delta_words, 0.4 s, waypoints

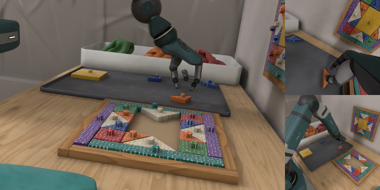R 136 189 781, 7 97 24, 97 -1 -24, 10, tips 15 29 124, 15 65 126, 6 44 74. Base. Camera 1033, 3 28 96, 100 -9 0

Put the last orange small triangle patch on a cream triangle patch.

R left 1 down 15 tipaway 0 open 1t500500500i500501500m500500500 B500500500
